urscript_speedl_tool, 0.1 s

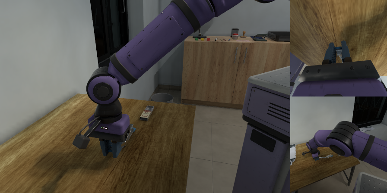R -100 352 428, -1 100 -1, -96 0 28, 19. Camera 402, -1 41 91, 100 2 0

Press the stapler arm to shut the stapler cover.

speedl(in_tool([-0.020, -0.001, -0.053, 0.00, 0.72, 0.00]), a=5)
rq_move(220)
